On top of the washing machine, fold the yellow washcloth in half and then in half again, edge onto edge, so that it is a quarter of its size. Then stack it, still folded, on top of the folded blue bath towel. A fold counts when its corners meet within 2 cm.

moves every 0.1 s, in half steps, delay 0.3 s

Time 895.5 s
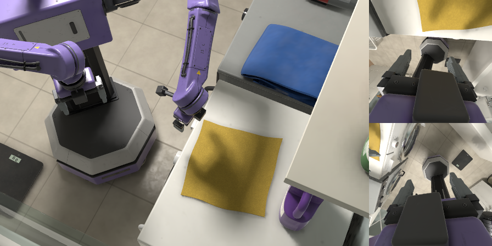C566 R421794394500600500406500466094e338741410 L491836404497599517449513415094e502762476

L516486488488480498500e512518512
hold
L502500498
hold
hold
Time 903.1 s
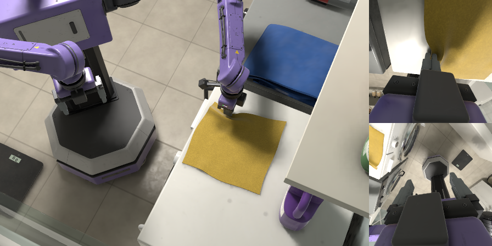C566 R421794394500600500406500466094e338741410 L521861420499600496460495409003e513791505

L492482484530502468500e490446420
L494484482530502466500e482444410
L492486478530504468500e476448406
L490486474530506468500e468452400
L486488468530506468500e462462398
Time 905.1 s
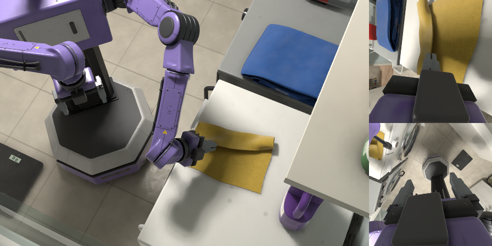C566 R420794394500600500406500466094e338740409 L506853385567565536471567432002e481777438

hold
hold
hold
hold
hold
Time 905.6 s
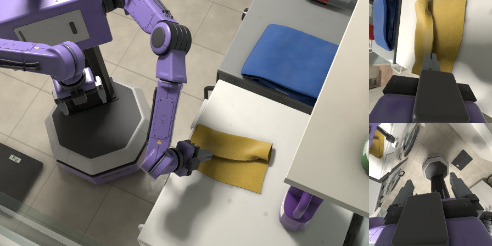C566 R420794394500600500406500466094e338740409 L504854381567566535470567432002e478779435

hold
hold
hold
hold
L498500500
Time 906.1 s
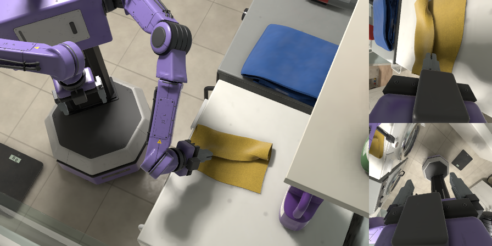C566 R420794394500600500406500466094e338740409 L504854381567566535470567432002e478779435

hold
hold
hold
hold
hold
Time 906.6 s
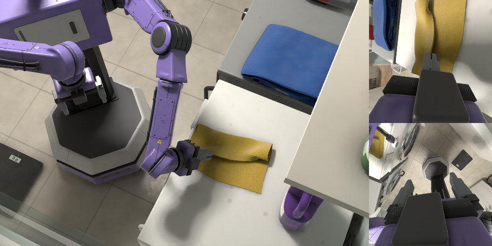C566 R420794394500600500406500466094e338740409 L504854381567566535470567432002e478779435

hold
hold
hold
hold
hold
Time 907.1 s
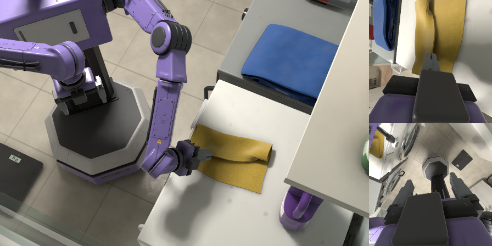C566 R420794394500600500406500466094e338740409 L504854381567566535470567432002e478779435

hold
hold
hold
hold
hold
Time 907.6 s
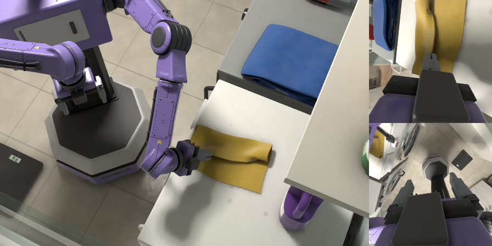C566 R420794394500600500406500466094e338740409 L504854381567566535470567432002e478779435

hold
hold
hold
hold
hold
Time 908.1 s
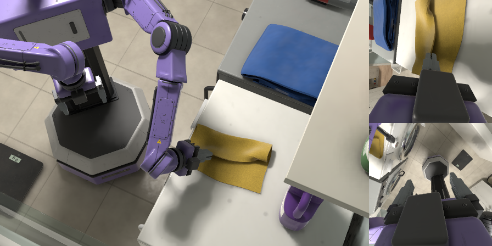C566 R420794394500600500406500466094e338740409 L504854381567566535470567432002e478779435

hold
hold
hold
hold
hold
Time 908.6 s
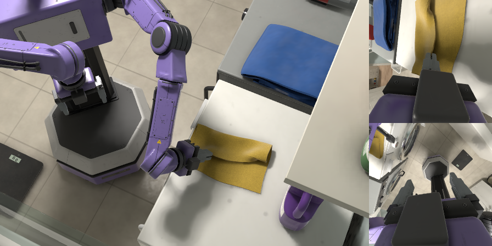C566 R420794394500600500406500466094e338740409 L504854381567566535470567432002e478779435

hold
hold
hold
hold
hold
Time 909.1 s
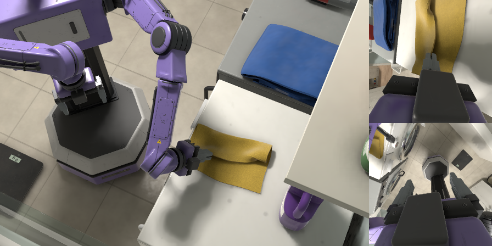C566 R420794394500600500406500466094e338740409 L504854381567566535470567432002e478779435

hold
hold
hold
hold
hold
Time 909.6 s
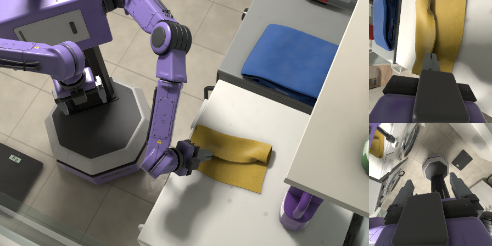C566 R420794394500600500406500466094e338740409 L504854381567566535470567432002e478779435

hold
hold
hold
hold
hold
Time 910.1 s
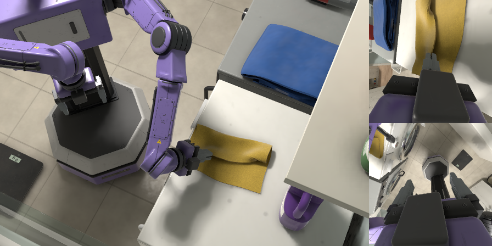C566 R420794394500600500406500466094e338740409 L504854381567566535470567432002e478779435

hold
hold
hold
hold
hold
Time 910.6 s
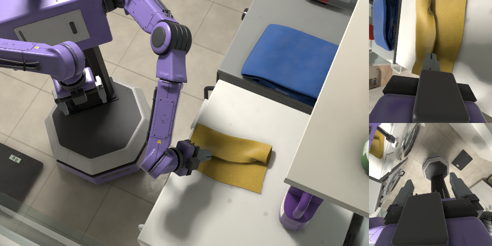C566 R420794394500600500406500466094e338740409 L504854381567566535470567432002e478779435

hold
hold
hold
hold
hold
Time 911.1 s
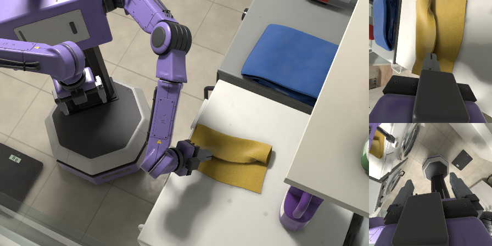C566 R420794394500600500406500466094e338740409 L504854381567566535470567432002e478779435

hold
hold
hold
hold
hold
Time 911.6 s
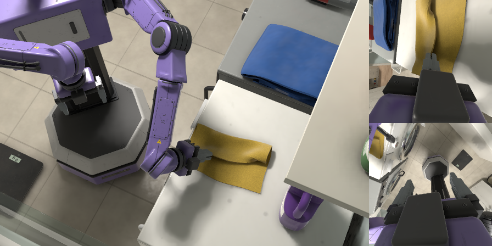C566 R420794394500600500406500466094e338740409 L504854381567566535470567432002e478779435

hold
hold
hold
hold
hold
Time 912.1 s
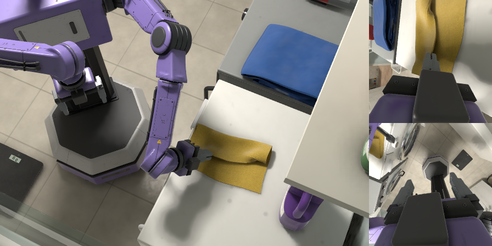C566 R420794394500600500406500466094e338740409 L504854381567566535470567432002e478779435

hold
hold
hold
hold
hold
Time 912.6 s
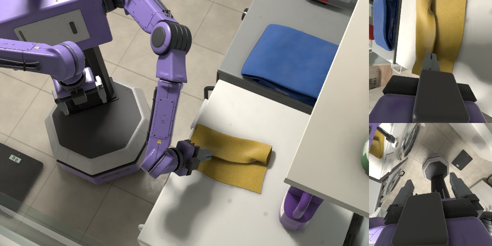C566 R420794394500600500406500466094e338740409 L504854381567566535470567432002e478779435

hold
hold
hold
hold
hold
